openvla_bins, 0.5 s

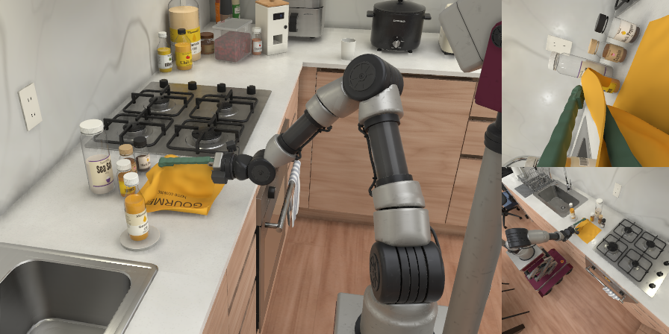R -221 -7 1347, -97 -3 23, 18 55 82, 2. Camera 1686, -1 -87 -50

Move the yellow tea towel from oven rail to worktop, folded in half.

115 126 168 104 128 134 0
